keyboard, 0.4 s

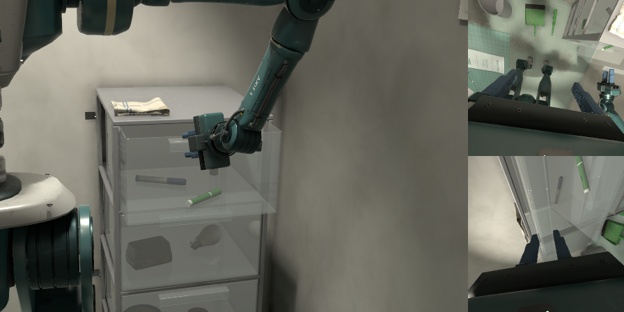R -81 378 1295, -51 33 79, 18 94 -28, 30. L -425 97 1193, 0 100 0, 95 0 31, 110. Camera 564, 1 29 96, 100 -4 0

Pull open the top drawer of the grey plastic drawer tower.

R> d20 s59 k2 l1 x29
